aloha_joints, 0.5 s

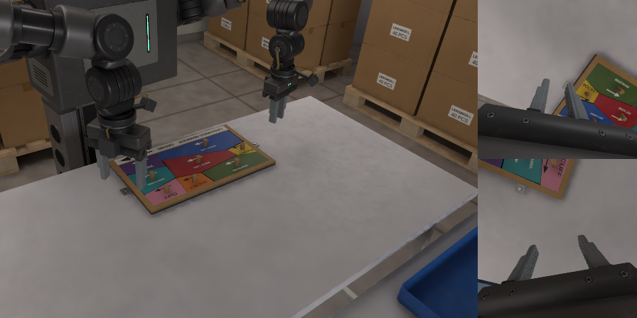R joints 119 30 -112 127 -70 16 68, 430 -201 146, 0 0 -100, 89 45 0, 70. L joints 117 49 -119 133 -73 7 0, 401 318 99, 0 0 -100, 15 -99 0, 28. Torso joints 706. Base. Camera 1060 -563 691, -55 61 -57, 71 70 8
[2.039, 0.856, -2.070, 2.323, -1.271, 0.129, -0.006, 0.26, 2.078, 0.526, -1.949, 2.214, -1.220, 0.281, 1.191, 0.64, 0.706, 0.000, 0.000, 0.000]

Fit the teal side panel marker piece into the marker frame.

done
